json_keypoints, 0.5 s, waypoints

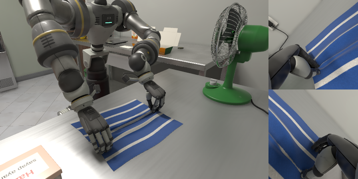R 664 -443 863, 3 0 -100, 100 -2 3, 59, tips 12 -1 104, 18 71 105, 4 71 105, -10 71 102, -23 73 92. L 672 -188 863, 3 -1 -100, -100 3 -3, 0, tips 13 -29 105, 18 -39 105, 3 -38 105, -10 -38 102, -23 -40 92. Camera 1020 -676 1227, -62 66 -42, 73 68 -1
{"right": {"points": [660.7, -442.4, 982.9, 624.2, -441.7, 861.9, 703.5, -443.6, 864.0], "thumb": [12.5, -0.9, 104.0], "index": [17.6, 71.2, 105.5], "middle": [3.5, 71.2, 105.0], "ring": [-10.3, 71.4, 102.2], "little": [-23.4, 72.8, 91.9]}, "left": {"points": [668.7, -187.4, 983.4, 661.9, -187.8, 863.2, 681.9, -188.3, 863.7], "thumb": [12.6, -29.0, 105.2], "index": [17.9, -39.4, 104.5], "middle": [2.9, -38.3, 105.3], "ring": [-10.4, -38.4, 102.5], "little": [-23.3, -39.7, 92.0]}}

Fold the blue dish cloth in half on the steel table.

{"right": {"points": [658.2, -437.4, 1000.5, 632.1, -436.7, 879.8, 691.0, -438.6, 881.4], "thumb": [12.7, 12.7, 104.5], "index": [17.6, 62.8, 104.5], "middle": [3.6, 64.3, 104.2], "ring": [-10.3, 62.6, 102.2], "little": [-23.3, 64.1, 92.0]}, "left": {"points": [669.5, -187.0, 979.6, 662.6, -187.0, 859.4, 682.5, -187.5, 859.9], "thumb": [13.4, -38.5, 102.3], "index": [17.0, -34.3, 102.8], "middle": [3.4, -36.3, 104.0], "ring": [-10.4, -39.1, 102.4], "little": [-23.3, -40.5, 92.0]}}
